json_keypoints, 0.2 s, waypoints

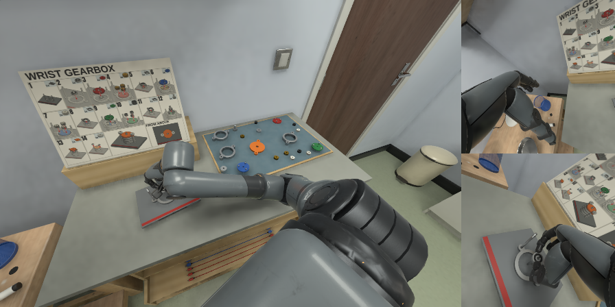R 496 -59 56, 2 1 -100, 91 42 2, 10, tips 18 27 108, 25 62 110, 6 45 64, -14 43 57. L 479 218 362, 0 0 -100, -92 -40 0, 96, tips 17 13 122, 29 -106 123, 6 -107 125, -18 -107 121. Base. Head -38 45. Camera 114 -51 532, 55 -44 -71, -62 -78 0
{"right": {"points": [492.8, -59.3, 176.3, 482.1, -65.0, 56.0, 509.2, -52.4, 56.7], "thumb": [18.0, 27.3, 108.3], "index": [25.3, 62.2, 110.0], "middle": [5.6, 45.2, 63.8], "ring": [-13.6, 42.9, 56.7]}, "left": {"points": [479.8, 217.6, 482.2, 426.2, 194.6, 362.4, 532.7, 240.4, 362.0], "thumb": [16.9, 12.6, 122.0], "index": [29.1, -106.0, 123.5], "middle": [5.6, -106.9, 124.6], "ring": [-18.0, -107.0, 121.0]}, "base": [0.0, 0.0, 0.000], "head": [-0.671, 0.786]}

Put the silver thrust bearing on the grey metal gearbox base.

{"right": {"points": [492.0, -59.6, 168.7, 485.7, -63.4, 48.5, 503.8, -54.9, 48.9], "thumb": [20.8, 42.5, 101.5], "index": [24.4, 46.6, 100.8], "middle": [5.6, 44.8, 64.0], "ring": [-13.5, 43.0, 56.7]}, "left": {"points": [479.9, 217.7, 482.2, 426.2, 194.8, 362.4, 532.8, 240.5, 362.0]}}
